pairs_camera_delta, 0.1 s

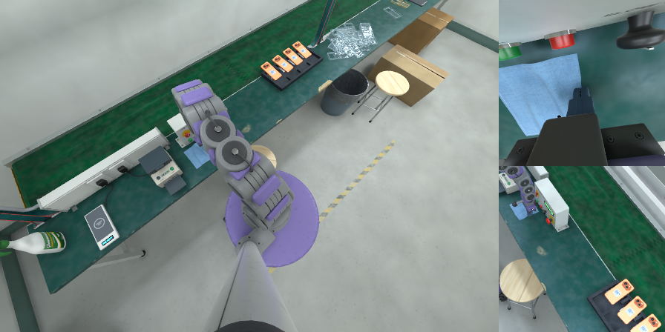R -268 -127 1052, -1 37 93, 76 -60 25, 1. Camera 1696, 0 -37 -93

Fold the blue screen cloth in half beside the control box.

position x=+0 y=+1 z=+2 rotation rx=-0.1 ry=+0.1 rz=+0.0 grip=-1
